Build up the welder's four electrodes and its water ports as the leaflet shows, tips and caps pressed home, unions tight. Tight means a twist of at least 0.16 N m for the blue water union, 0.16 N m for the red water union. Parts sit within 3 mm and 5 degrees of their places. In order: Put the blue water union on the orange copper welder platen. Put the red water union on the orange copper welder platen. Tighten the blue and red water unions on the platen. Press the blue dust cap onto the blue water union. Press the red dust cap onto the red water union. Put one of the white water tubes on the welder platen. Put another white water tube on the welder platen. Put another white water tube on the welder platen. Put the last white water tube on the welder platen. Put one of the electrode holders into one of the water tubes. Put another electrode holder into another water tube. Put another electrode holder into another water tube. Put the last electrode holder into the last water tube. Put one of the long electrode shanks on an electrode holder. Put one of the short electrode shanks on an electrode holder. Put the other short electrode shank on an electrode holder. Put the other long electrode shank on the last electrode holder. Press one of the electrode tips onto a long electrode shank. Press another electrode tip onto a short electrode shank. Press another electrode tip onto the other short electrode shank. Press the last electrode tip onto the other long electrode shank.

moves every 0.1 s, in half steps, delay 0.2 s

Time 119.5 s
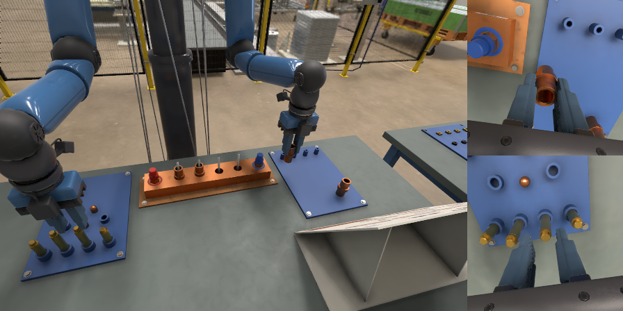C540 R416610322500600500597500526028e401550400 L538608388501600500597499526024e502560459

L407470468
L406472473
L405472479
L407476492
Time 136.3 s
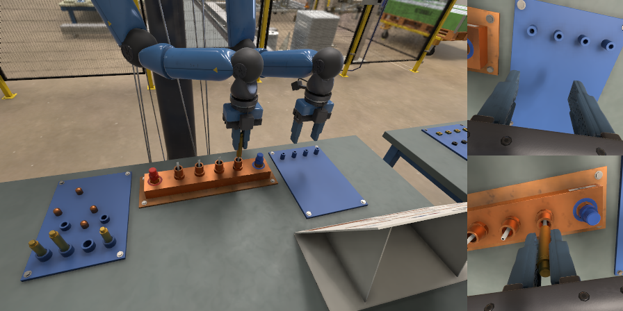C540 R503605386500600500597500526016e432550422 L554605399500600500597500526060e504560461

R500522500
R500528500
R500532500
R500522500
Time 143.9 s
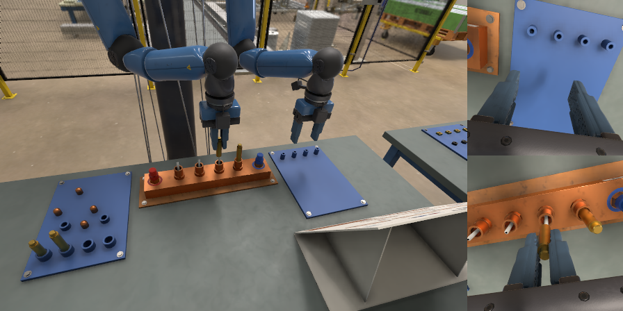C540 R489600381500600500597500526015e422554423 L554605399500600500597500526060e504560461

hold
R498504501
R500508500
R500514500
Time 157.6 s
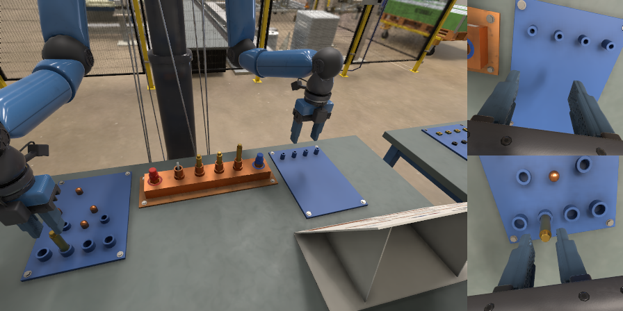C540 R405610319500600500597500526028e397550398 L554605399500600500597500526060e504560461

R500534500
R498548501
R500556500
R500546500
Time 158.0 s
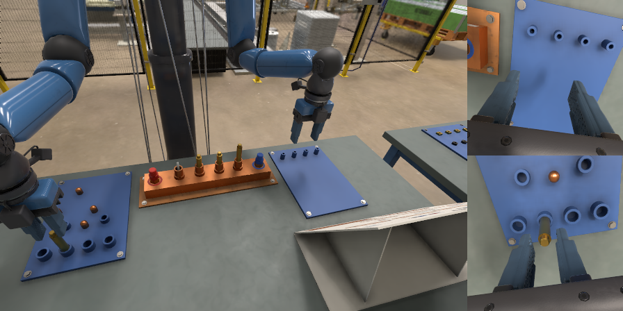C540 R405615319500600500597500526028e397549398 L554605399500600500597500526060e504560461

R500530500
R500514500
hold
hold
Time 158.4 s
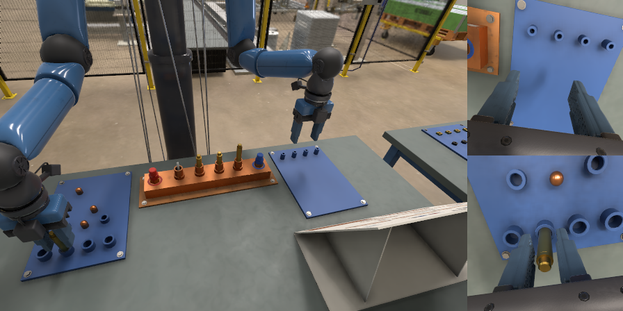C540 R405624319500600500597500526028e397549396 L554605399500600500597500526060e504560461

R500500503500500500478
hold
R500500500
hold
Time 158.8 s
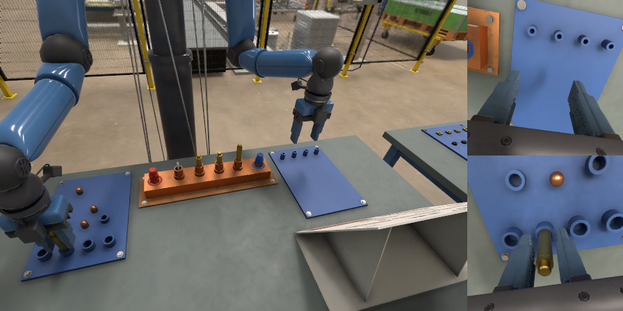C540 R405624319500600500597500526028e397549397 L554605399500600500597500526060e504560461

hold
R500498500
hold
hold
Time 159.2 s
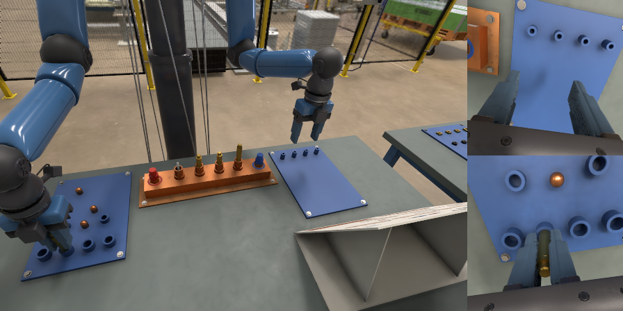C540 R405624319500600500597500526016e397549397 L554605399500600500597500526060e504560461

R500478500
R502460503
R517458517
R534464535
R552468554
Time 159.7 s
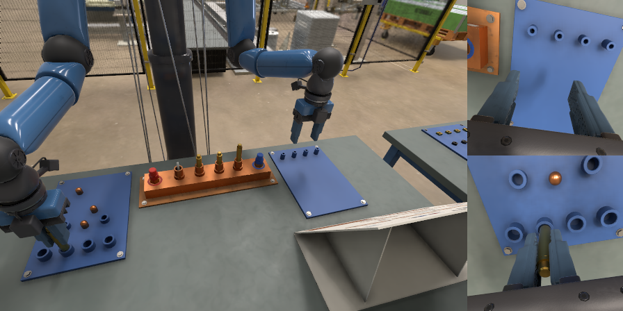C540 R407618320500600500597500526016e398550399 L554605399500600500597500526060e504560461

R567472568
R573474573
R573474573
R573474573
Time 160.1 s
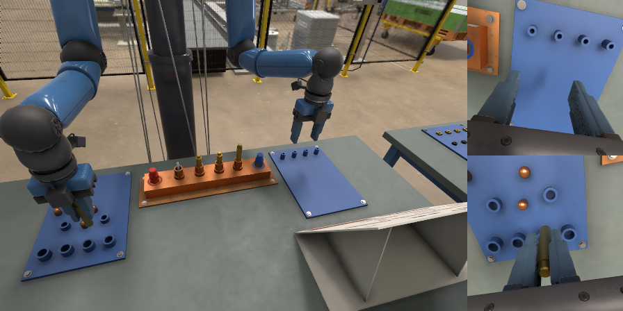C540 R420611334499600500597501526016e401555412 L554605399500600500597500526060e504560461

R573474573
R573474573
R573476573
R573476573
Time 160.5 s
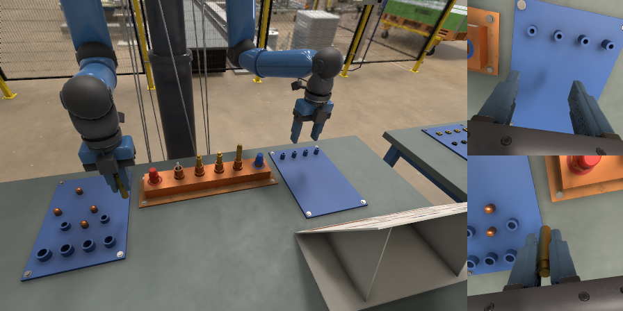C540 R437605350499600500597501526016e403558422 L554605399500600500597500526060e504560461

R572476572
R569480571
R566484566
R549494549
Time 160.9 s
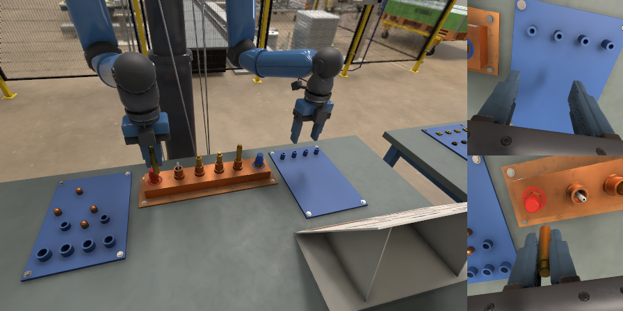C540 R452600366499600500597501526016e404559428 L554605399500600500597500526060e504560460

R531504530
R516506513
hold
hold
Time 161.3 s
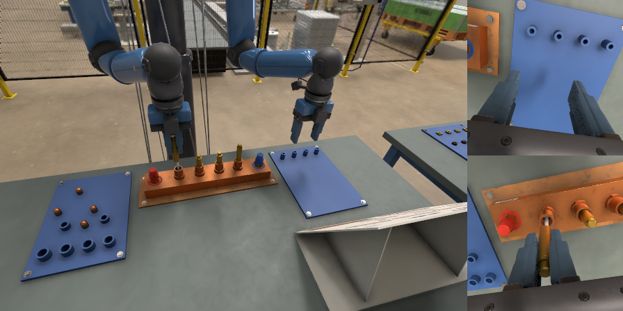C540 R460600374500600500597500526016e405559429 L554605399500600500597500526060e504560461

hold
R498502501
R498508501
R498514501
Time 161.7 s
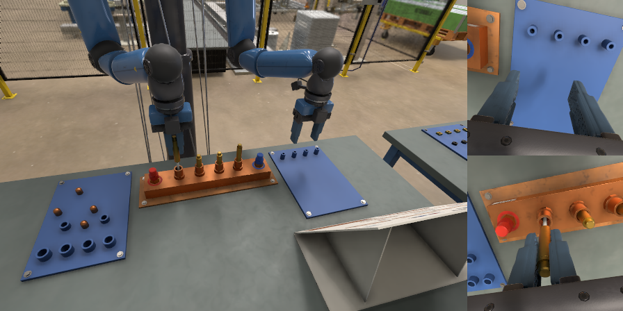C540 R460601374500600500597500526016e405559429 L554605399500600500597500526060e504560461

R498520501
R500524500499500498500
R500524500
R500522500
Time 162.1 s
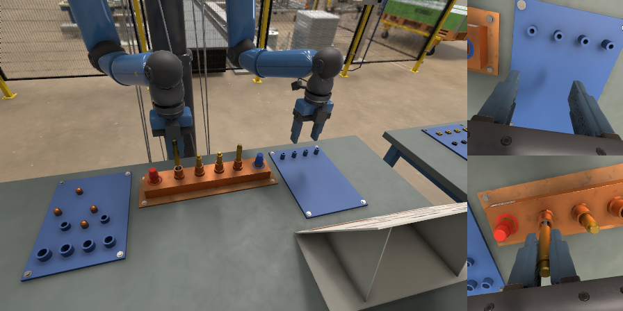C540 R460605374500600500597500526016e405560430 L554605399500600500597500526060e504560461

R500520500
R500528500
R500532500
R500522500
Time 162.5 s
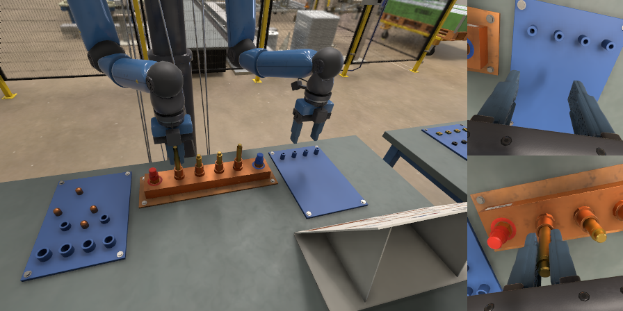C540 R460611374500600500597500526016e404560431 L554605399500600500597500526060e504560461

hold
hold
R500500500500500500512
hold
hold
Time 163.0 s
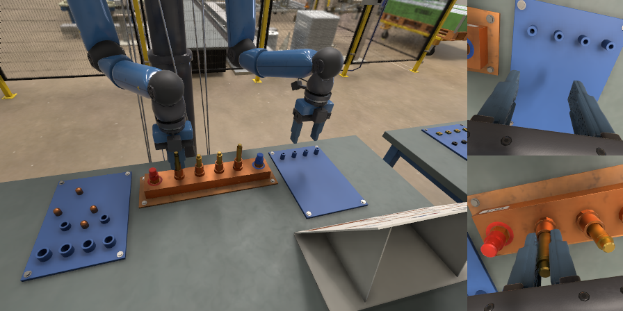C540 R460614374500600500597500526016e404560431 L554605399500600500597500526060e504560461

hold
hold
hold
R500500497
R503500483
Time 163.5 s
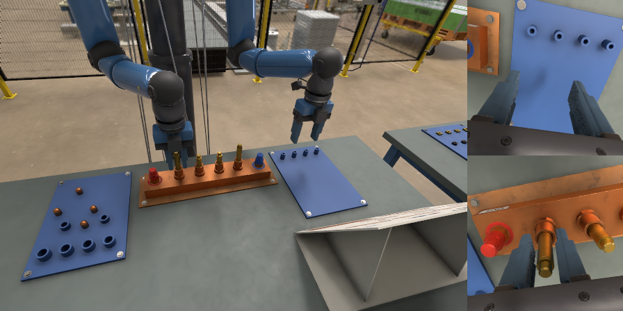C540 R460614374500600500597500526028e404560431 L554605399500600500597500526060e504560461

R504500463
R500502444
R490506436
R465510444
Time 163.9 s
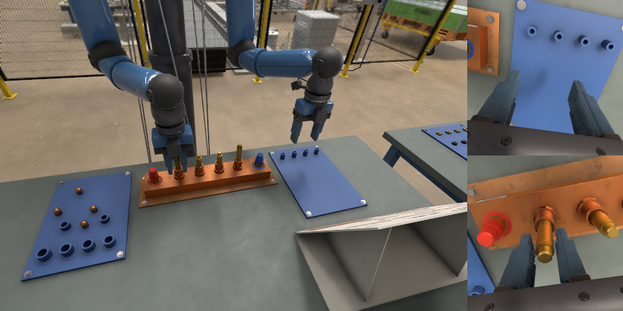C540 R460614366500600500597500526028e407558426 L554605399500600499597500526060e504560461

R441514458
R421516467
R408518474
R406520478
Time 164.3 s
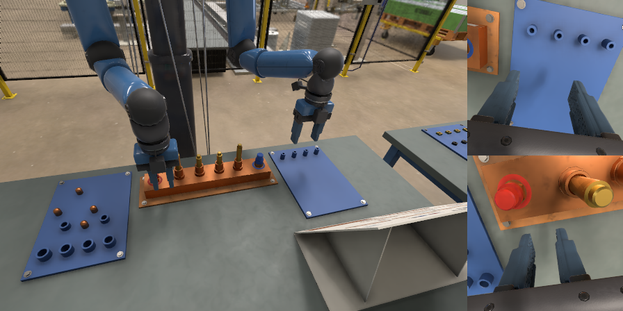C540 R449617356500600500597499526028e405558423 L554605399500600500597500526060e504560461

R406520478
R406518480
R406518480
R410518483
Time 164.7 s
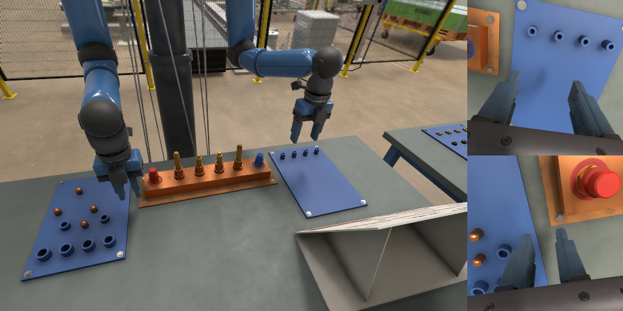C540 R427622351501600500597499526028e399559426 L554605399500600500597500526060e504560461

R419516486
R439512489
R461508493
R482502495
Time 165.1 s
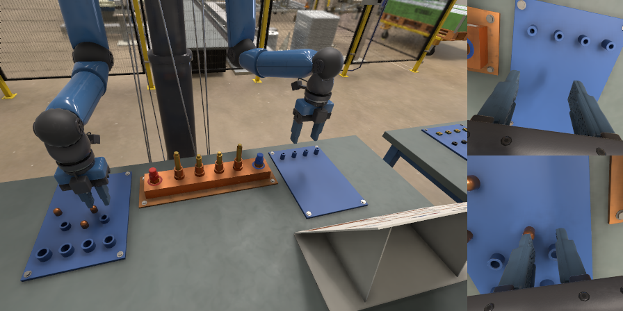C540 R410625348501600500597499526028e396560426 L554605399500600500597500526060e504560461

hold
hold
hold
R501514502
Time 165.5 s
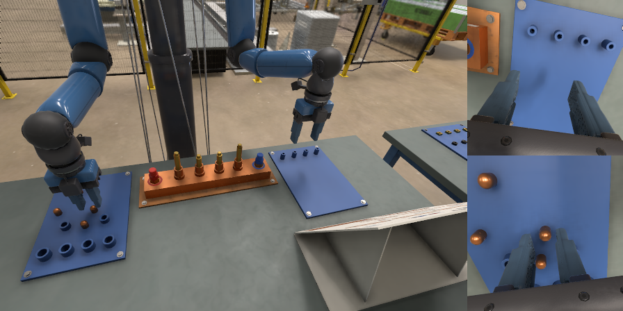C540 R408626347500600500597500526028e395560426 L554605399500600500597500526060e504560461

R501526502
R500528500
R500522500
R500512500
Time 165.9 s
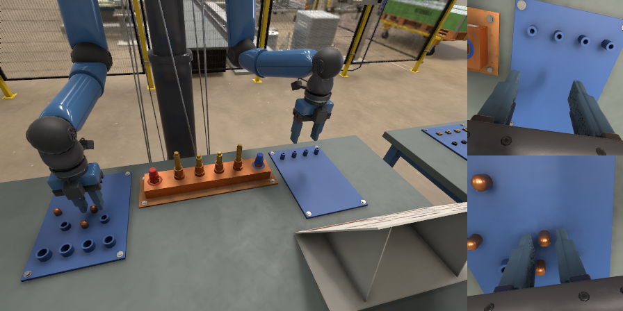C540 R408630347500600500597500526028e395559425 L554605399500600500597500526060e504560461

hold
R498500501
R498500501500500500479
hold
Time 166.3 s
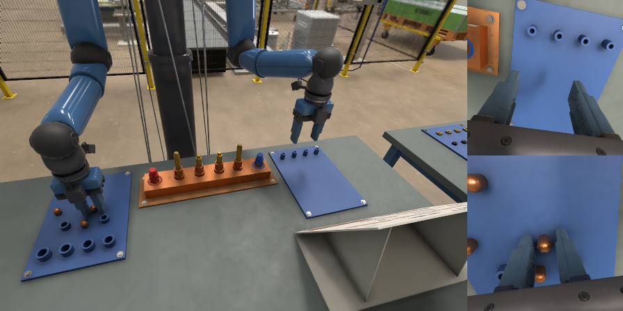C540 R408632347500600500597500526028e395559425 L554605399500600500597500526060e504560461

hold
hold
hold
hold
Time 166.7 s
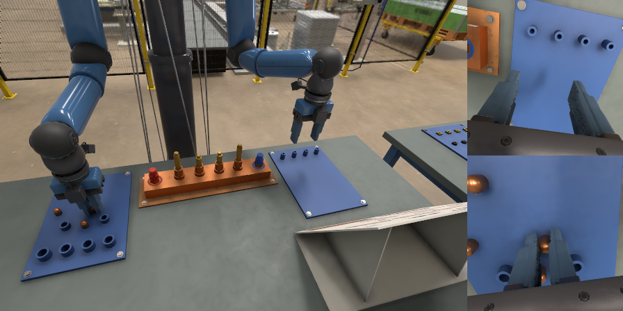C540 R408632347500600500597500526015e395559425 L554605399500600500597500526060e504560461

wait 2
R512484504
R529468507
R554462514
R577460519
R589462523
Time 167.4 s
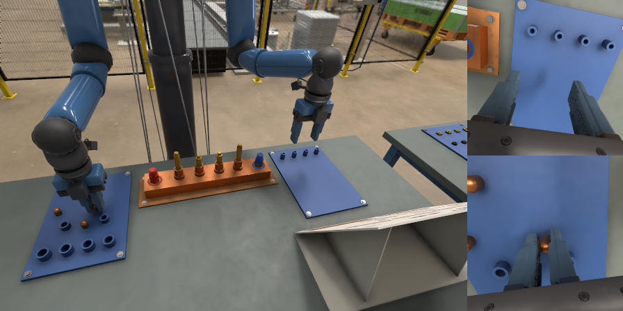C540 R412627348500600500597500526015e396560426 L554605399500600500597500526060e504560461

R594466522
R596468523
R595468524
R594470527
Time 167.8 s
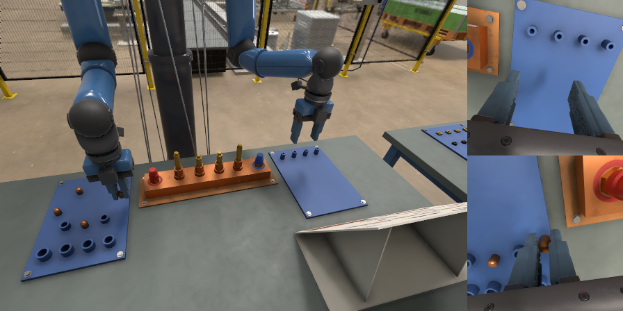C540 R432619353500600500597500526015e400559426 L554605399500600500597500526060e504560461

R594470530
R593470535
R592470538
R591470539
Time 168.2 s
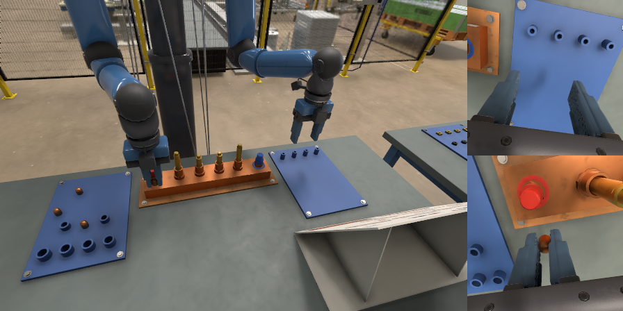C540 R453613359500600500597500526015e407558424 L554605399500600500597500526060e504560461

R589470540
R587470544
R586470547
R588470549
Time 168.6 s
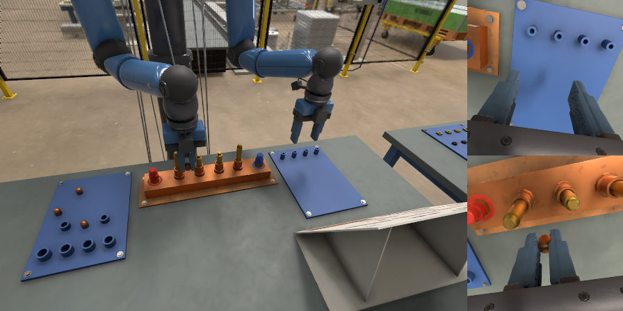C540 R473606368500600500597500526015e416556422 L554605399500600500597500526060e504560461

R585472548
R582474548
R574480543
R555492533
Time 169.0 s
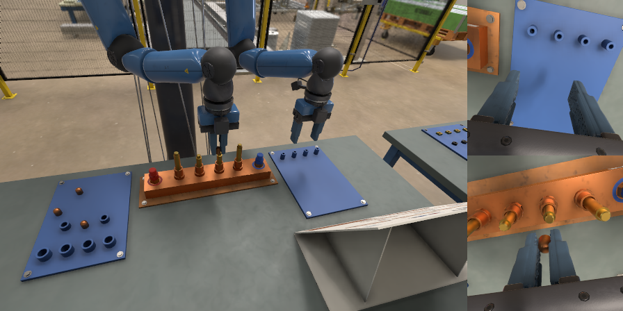C540 R493600379500600500597500526015e427552421 L554605399500600500597500526060e504560461

R534502520
R516504509
hold
hold
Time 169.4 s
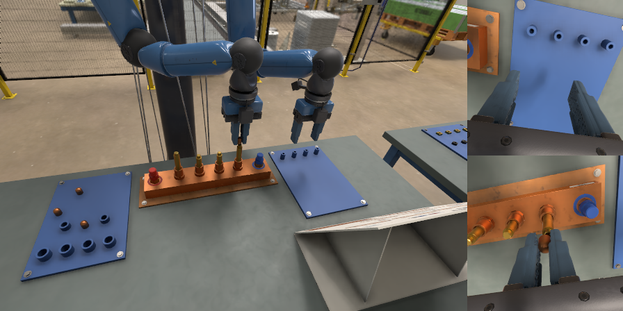C540 R504599386500600500597500526015e433549422 L554605399500600500597500526060e504560461

hold
R500502500
R500506500
R498510501
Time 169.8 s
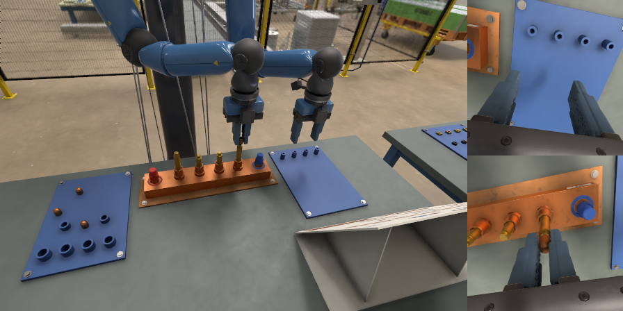C540 R504599385500600500597500526015e433549422 L554605399500600500597500526060e504560461

R498512501
R498514501
R500516500
R500522500
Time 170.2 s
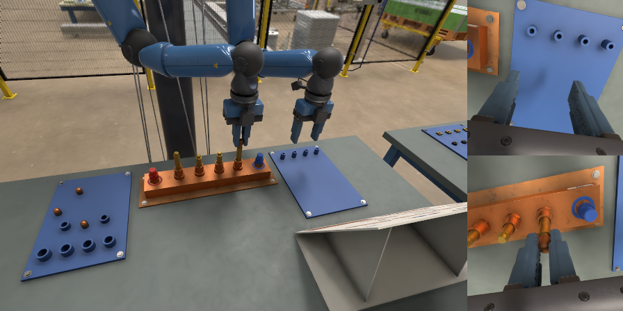C540 R504601386500600500597500526015e433549422 L554605399500600500597500526060e504560461

R498528501
R498524501
hold
hold
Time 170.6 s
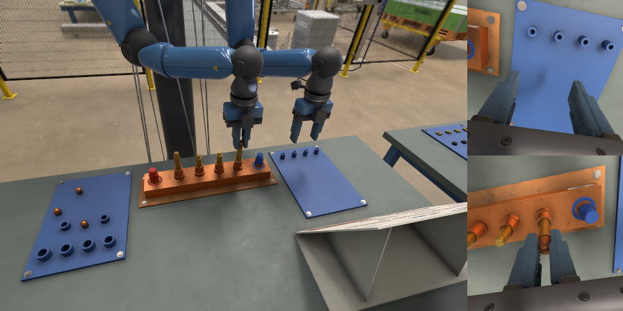C540 R504603386501600500597500526015e433549422 L554605400500600499597500526060e504560461

R498508501
R498500501501500502513
hold
R500500500500500500500
hold
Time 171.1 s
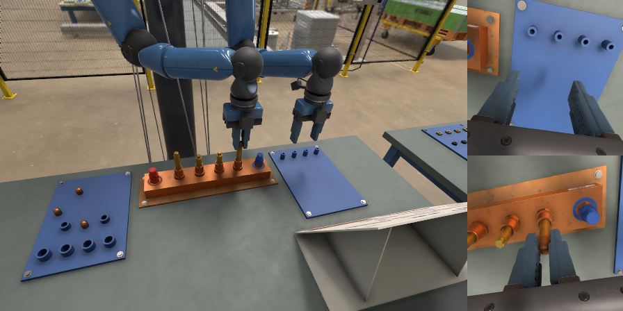C540 R504603386500600500597500526015e433549422 L554605399500600500597500526060e504560461

R499496498
R503490481
R505488458
R486494434
